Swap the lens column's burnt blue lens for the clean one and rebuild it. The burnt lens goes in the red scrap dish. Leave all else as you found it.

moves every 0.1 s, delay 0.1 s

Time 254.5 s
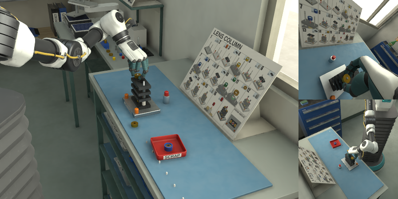C530 R490644548500600500584500445022t513526624i524563626m506563626r490543556l478541551e433601489

R497498499499451500500t502495500m500508499r500498504
R498498498500444500500t501499500i500504500m500505499r500497504l500498505
R499498498500441500500m500501500r500499505
R499498498500439499500
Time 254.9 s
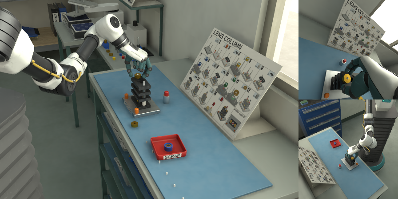C530 R489644549500600500600500504035t514521624i524571626m506572625r490541559l478540554e430617478

R499498499501438499500r500500503l501500502
R499498500501439500500r500500502
R499498500501439501500r500500502l501500502
R499497500500439501500r500500502l500500502
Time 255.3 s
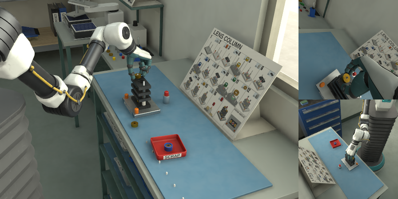C530 R490644548501600500564500577034t515522624i524571626m506571626r490540563l479539557e438625465

R499497500500439501500r500500502
R499497500500439501500t500504500i500494500m500494500l500500501
R499497500501441501500
R499497499501444501500i500494500m500494500
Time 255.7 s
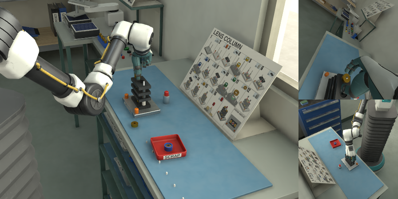C530 R490644548501600499485501599032t515523624i524570626m506570626r490540565l479539559e455619461

R498497499500451501500t500503501i500494500m500494500
R499497499500460501500t500503501i500499500m500494500
R498497499500466501500t500504500m500497499
R499497498500473501500i499496499
